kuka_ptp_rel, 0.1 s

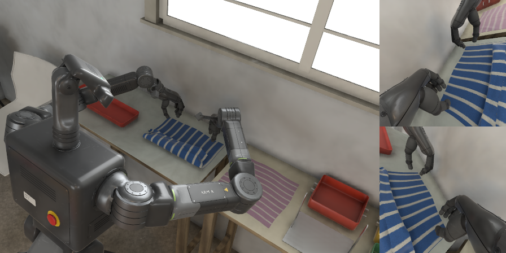R joints 83 37 -68 83 75 -60 7, 633 -125 837, 0 9 -100, 80 60 5, 29, tips 15 25 124, 21 69 126, 4 69 125, -13 70 122, -28 71 109. L joints 77 28 -56 81 65 -67 6, 635 83 836, 0 -8 -100, -78 62 -5, 29, tips 15 -25 124, 21 -69 126, 4 -69 125, -12 -69 122, -28 -72 109. Torso joints 179. Base. Camera -319 -608 1757, 65 41 -64, 58 -81 7

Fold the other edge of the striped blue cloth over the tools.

R: PTP_REL {A1 -0.16, A2 -0.50, A3 0.71, A4 -2.07, A5 3.01, A6 -0.57, A7 -6.24}
R: GRIP(28.4)
L: PTP_REL {A1 0.23, A2 -0.45, A3 0.38, A4 -2.02, A5 2.75, A6 -0.23, A7 -5.64}
L: GRIP(28.9)
